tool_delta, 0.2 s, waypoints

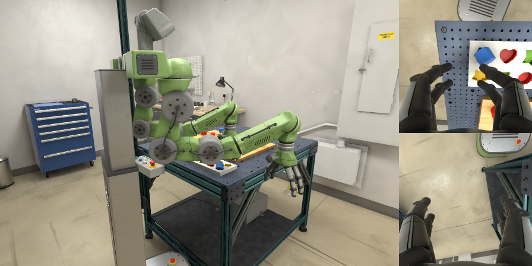R 327 435 830, 0 100 0, -46 0 89, 126, tips 18 -74 147, 18 74 147, -18 74 147, -18 -74 147. L 156 431 1129, 1 100 -6, -67 5 74, 50, tips 18 33 146, 18 -33 147, -18 -33 147, -18 33 147. Base. Camera 523, 0 25 97, 100 1 0

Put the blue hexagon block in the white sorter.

R500500500500500500500 L497505500498501536501t500500500i500500500m500500500r500500500 B500500500
